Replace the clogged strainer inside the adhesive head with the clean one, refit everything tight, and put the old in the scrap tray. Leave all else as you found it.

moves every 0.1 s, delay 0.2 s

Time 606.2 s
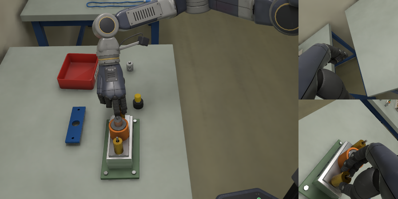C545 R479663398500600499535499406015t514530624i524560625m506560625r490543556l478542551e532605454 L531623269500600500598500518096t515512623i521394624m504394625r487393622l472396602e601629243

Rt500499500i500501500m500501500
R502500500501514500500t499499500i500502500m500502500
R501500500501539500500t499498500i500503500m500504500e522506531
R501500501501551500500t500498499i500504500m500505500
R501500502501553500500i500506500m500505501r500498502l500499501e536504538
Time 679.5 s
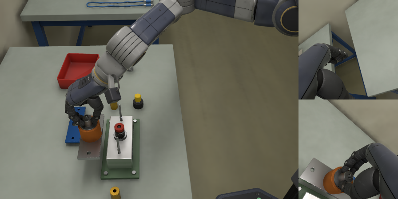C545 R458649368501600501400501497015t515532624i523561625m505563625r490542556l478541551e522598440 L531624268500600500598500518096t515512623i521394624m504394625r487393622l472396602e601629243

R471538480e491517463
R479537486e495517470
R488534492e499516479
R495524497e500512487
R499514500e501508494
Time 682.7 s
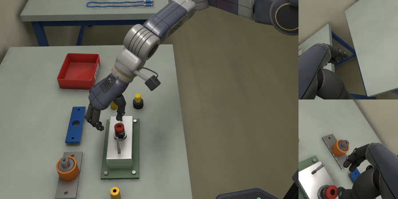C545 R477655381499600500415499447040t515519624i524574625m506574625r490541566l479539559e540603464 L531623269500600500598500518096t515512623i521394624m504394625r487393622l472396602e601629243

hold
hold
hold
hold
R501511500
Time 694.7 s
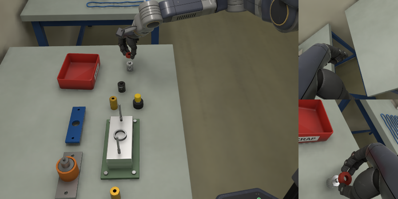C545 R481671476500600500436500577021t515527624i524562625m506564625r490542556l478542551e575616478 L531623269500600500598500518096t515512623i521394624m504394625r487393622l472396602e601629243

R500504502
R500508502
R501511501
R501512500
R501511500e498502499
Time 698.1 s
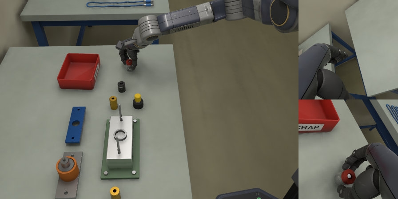C545 R481684477500600500439500580028t515524624i523567626m507567625r490540566l479539560e574622476 L531623269500600500598500518096t515512623i521394624m504394625r487393622l472396602e601629243

Ri500494500m500495500
Ri500498499m500499499
Rt500511497i499495498m499496498r500500498l500500498
Rt501519495i499493497m499493497r500500497
Rt502521494i499491497m499492497l501500497
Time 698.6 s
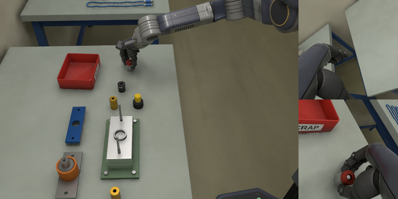C545 R481684477500600500439500580023t515525625i524563626m507563625r490540566l479539559e574622476 L531623269500600500598500518096t515512623i521394624m504394625r487393622l472396602e601629243

Ri499489497m500490496r500500497
Ri498489497r500500497l501501498
Rl500500498
Rr500500497l500500498
R501498499
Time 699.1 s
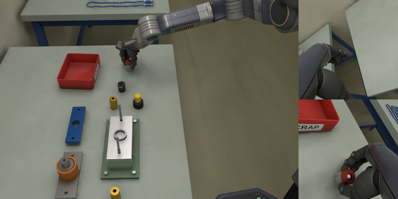C545 R481684477500600500439500580020t515527624i524562626m506562625r490540562l479540556e574622476 L531623269500600500598500518096t515512623i521394624m504394625r487393622l472396602e601629243

R501492499t502520494r500501497l500501498
R500483496500499500500
R500477482500494500500e498488505
R500474466500488500500r500501498l500501498
R500475457500484500500
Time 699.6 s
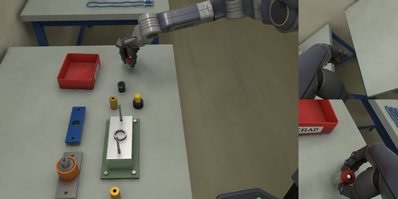C545 R481679475500600500438500578020t515527624i524562626m506562625r490541558l479541553e574619477 L531623269500600500598500518096t515512623i521394624m504394625r487393622l472396602e601629243

R499477452500481500500e494491502
R499479450500478500500r499501499e492489502
R499480450500477500500e490488502
R499479450499475500500
R499479450499474500500
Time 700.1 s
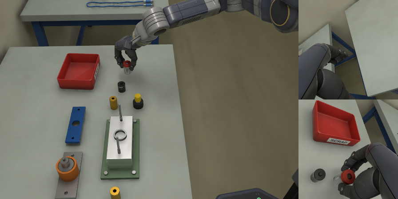C545 R481668453500600500417500555020t515527624i524563626m506562625r490542556l478542551e572614478 L531623268500600500598500518096t515512623i521394624m504394625r487393622l472396602e601629243

R499479451500474500500e484488499
R499479451500473500500e481485498
R499479451499473500500e480486496
R499479450499474500500e477489493
R499481450499475500500e473488490
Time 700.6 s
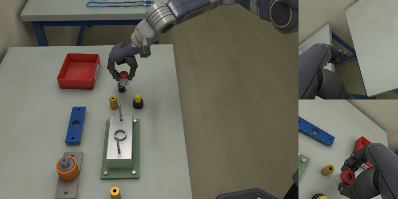C545 R480655422500600501400500503020t515527624i524563626m506562625r490542556l478542551e562606477 L531623268500600500598500518096t515512623i521394624m504394625r487393622l472396602e601629243

R500486450499477500500
R499498450499479500500
R499512453500481500500
R500525463500484500500e481512484
R500531474499488500500e488513487
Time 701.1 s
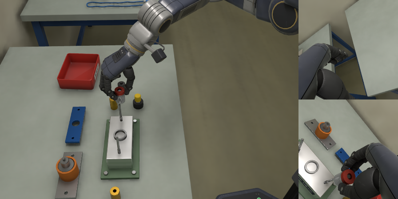C545 R480650394501600500409501459020t515527624i524563626m506562625r490542556l478542551e546604469 L531623268500600500598500518096t515512623i521394624m504394625r487393622l472396602e601629243

R501524485499493501500
R501514492500497501500
R501505497
R501501499
hold
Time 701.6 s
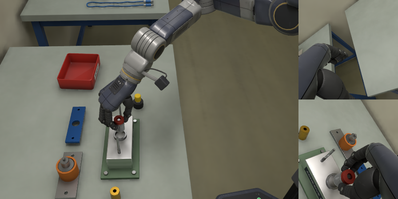C545 R479662383500600500417500445020t515527624i524563626m506562625r490542556l478542551e543609465 L531623268500600500598500518096t515512623i521394624m504394625r487393622l472396602e601629243

hold
R501504501
R501508502
R500511502
R500511501
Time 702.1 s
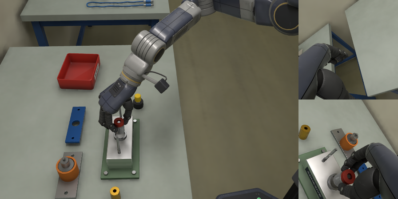C545 R479664383500600500417500445020t515527624i524563626m506562625r490542556l478542551e543611464 L531623268500600500598500518096t515512623i521394624m504394625r487393622l472396602e601629243

R501510500
R501508500
R501505501
hold
hold
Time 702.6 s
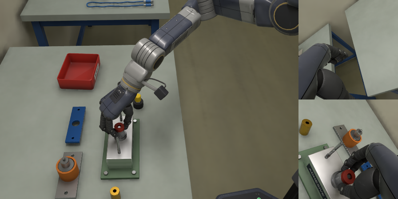C545 R479669383500600500417500445020t515527624i524562626m506562625r490542556l478542551e544614464 L531623268500600500598500518096t515512623i521394624m504394625r487393622l472396602e601629243

Rt502515496i498491497m500494498r500501500
R501500500t500505499i499497499m500498499
Rt500499500i500501500m500501500r500499500
Rt500498500i500502500m500502500r500499500
Rt500497500i500503500m500503500
Rt500496500i500504500m500504500
Rt500491500i500511500m500511500r500499504l500499501
Rt500494500l501498505
Rm500507500r500499507l500499504
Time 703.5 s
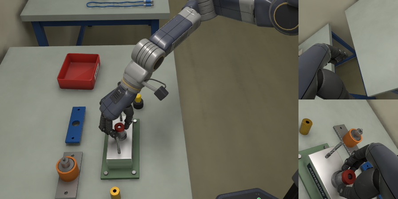C545 R479669383500600500417500445029t515523624i524567626m506567625r490542556l478542551e544614464 L531624268500600500598500518096t515512623i521394624m504394625r487393622l472396602e601629243

Ri500502500l500499503
R501497500r500500504l500500502
R501485500r500500502
R499474499t500504500i500497500m500497500r500500502l501499504e495486502
R490474494500504500500t500506499i500496499m500498499l501499503e486484494
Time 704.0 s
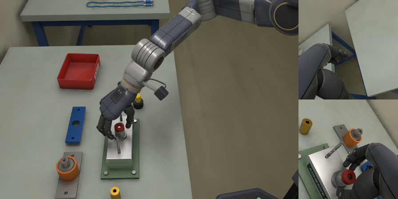C545 R479668383500600500417500445043t515518624i524576626m506575625r490540564l478540556e544613464 L531623268500600500598500518096t515512623i521394624m504394625r487393622l472396602e601629243

R479481486500509500500t500503500i500497500m500497500e476489482
R467492478500515500500t500506499i500496499m500497499e468495469
R459501473500521500500t500499500i500500501m500499500e465499459
R456505471500523501500i500501500e465500450
R457505472500523501500t500497501m500501501e469499447
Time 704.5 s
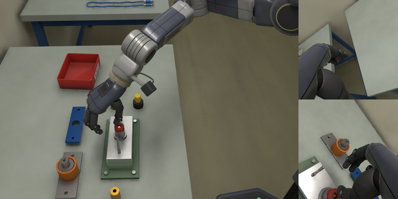C545 R468659375501600500408501460033t515523624i524571625m506572625r490540566l479539559e530608451 L531623268500600500598500518096t515512623i521394624m504394625r487393622l472396602e601629243

R461505474500520501500e475498447
R466504478500515501500e482498452
R476503485500508501500e489499465
R487502492500503501500e495499481
R495500498
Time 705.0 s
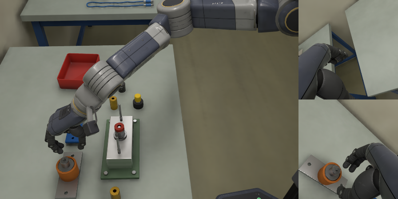C545 R448662361501600500400501493037t515521625i524573625m506573625r490540566l479539559e519607429 L531623268500600500598500518096t515512623i521394624m504394625r487393622l472396602e601629243

hold
R501500502500500501500
R501500501
R501501501
R500509501
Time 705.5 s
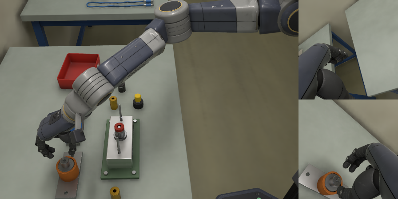C545 R444662359500600500400500496037t515521625i524573625m506573625r490540566l479539559e518606424 L531623268500600500598500518096t515512623i521394624m504394625r487393622l472396602e601629243

R500517501
R501520500
R501520501
R501515501
R501509501
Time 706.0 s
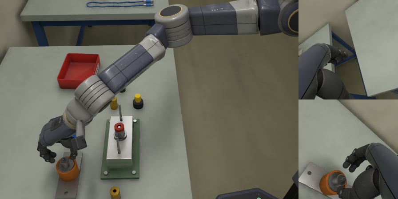C545 R444670359500600500400500496037t515521625i524573625m506572625r490540566l479539559e519611423 L531624268500600500598500518096t515512623i521394624m504394625r487393622l472396602e601629243

R501504501
hold
hold
Rt500505500i500496500m500496500
Rt500506500i500495500m500495500
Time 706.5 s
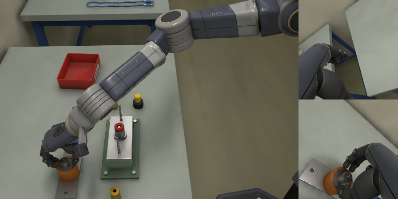C545 R444674359500600500400500496037t515521625i524573625m506572625r490540566l479539559e519612422 L531624268500600500598500518096t515512623i521394624m504394625r487393622l472396602e601629243

Rt500506500i500495500m500495500
Rt500505500i500495500m500495500
Rt500505500i500495500m500495500
Rt500500499i500495500m500495500
Ri500495500m500495500
